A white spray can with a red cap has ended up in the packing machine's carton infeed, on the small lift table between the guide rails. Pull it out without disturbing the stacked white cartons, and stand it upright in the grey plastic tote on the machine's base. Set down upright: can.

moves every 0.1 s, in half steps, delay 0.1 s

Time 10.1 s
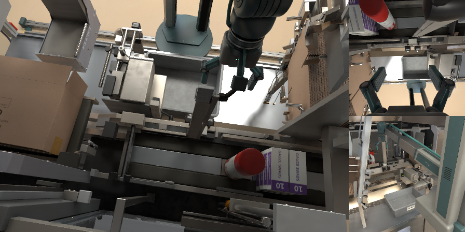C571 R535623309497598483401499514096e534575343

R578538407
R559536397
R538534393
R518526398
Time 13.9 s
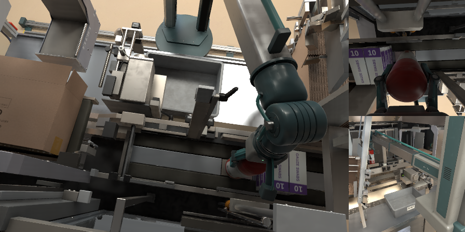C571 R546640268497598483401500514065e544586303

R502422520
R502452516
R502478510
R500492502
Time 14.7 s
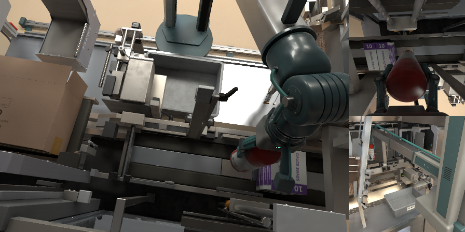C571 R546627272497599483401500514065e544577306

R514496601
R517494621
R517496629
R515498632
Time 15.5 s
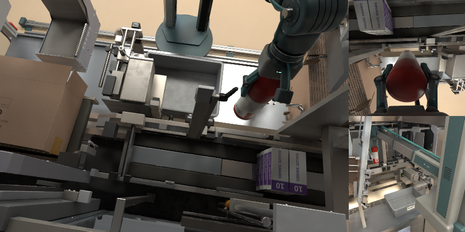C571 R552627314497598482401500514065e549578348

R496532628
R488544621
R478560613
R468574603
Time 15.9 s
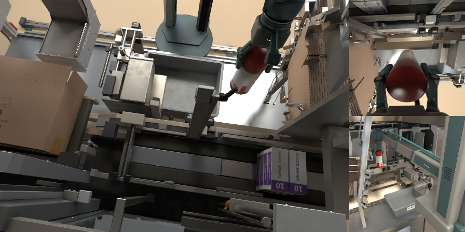C571 R550635336497598482401500514065e547586370

R459586591
R452592578
R448598571
R445602566
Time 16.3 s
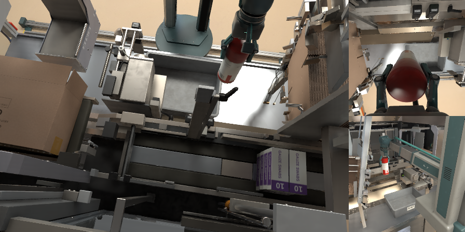C571 R543651351498598483401500514065e540600385

R443602564
R442602562
R442600562
R442602562
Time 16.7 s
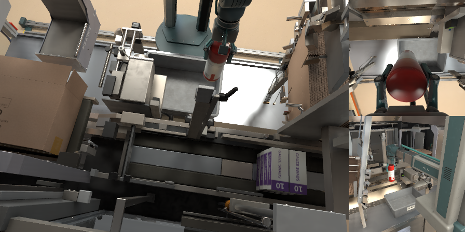C571 R533670362498598483401500514065e531616396

R443602564
R443602564
R446602561
R447604557
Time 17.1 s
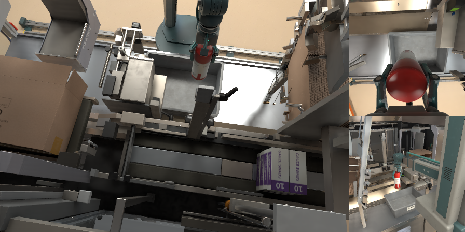C571 R523688373498598483401500514065e522632408

R454608549
R460614542
R471620533
R479626525
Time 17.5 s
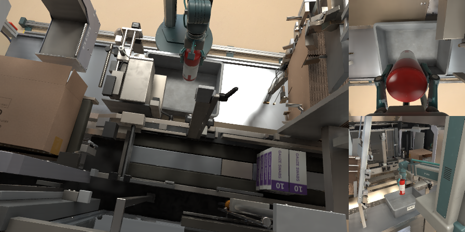C571 R515709380498598483401500514065e516648415

R487628517
R494628510
R499618504
R500606502
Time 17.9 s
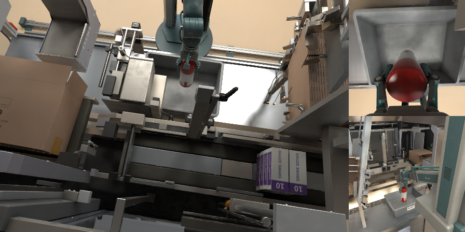C571 R514732382497598483401500514065e515667416

R500590502
R500574502
R500554500
R500536500
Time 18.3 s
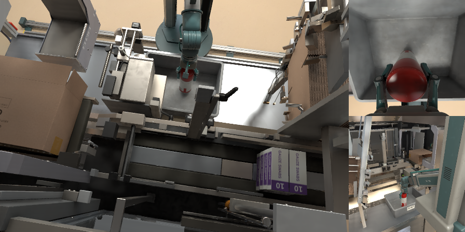C571 R514746383497598483401500514065e515679415

R500518500
R500506502
hold
hold
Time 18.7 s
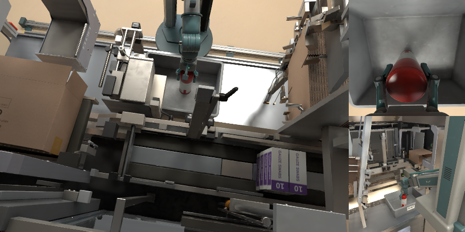C571 R514748383497598482401500514065e515681415

R500498500500500500500
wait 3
R500500500500500500531
hold
hold
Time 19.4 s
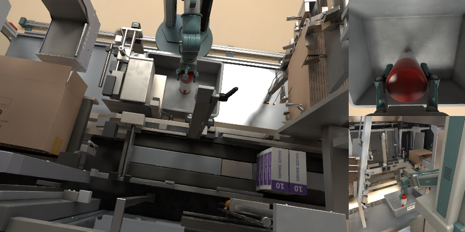C571 R514748382498598482401500514070e515681415

hold
hold
hold
R500490500
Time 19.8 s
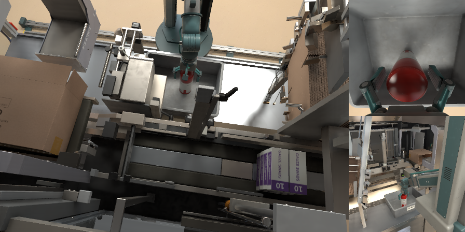C571 R514748383497598482401500514096e515681415

R500464500
R498432500
R498400500
R498382502
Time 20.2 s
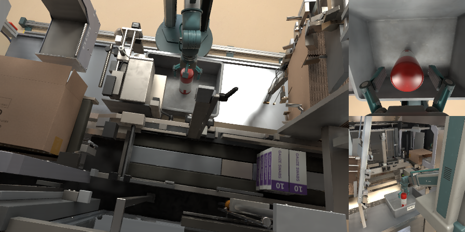C571 R514738383497598482401500514096e515673416

R500376502
R500382502
R500396500
R500420500
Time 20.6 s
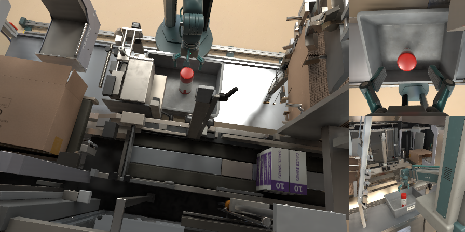C571 R514717383498598483401500514096e515655417

R500454498
hold
hold
R500500500
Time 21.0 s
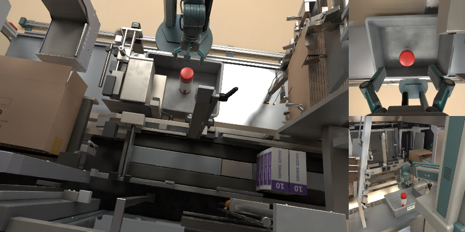C571 R514712383498598482401500514096e515650417

hold
hold
hold
hold
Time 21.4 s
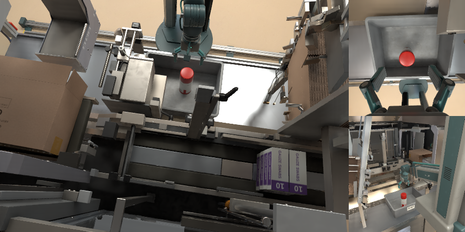C571 R514712383497598482401500514096e515650417

hold
hold
hold
hold
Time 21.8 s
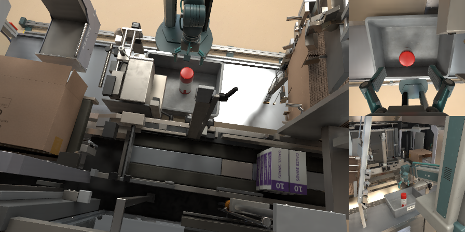C571 R514712383497598482401500514096e515650417

done
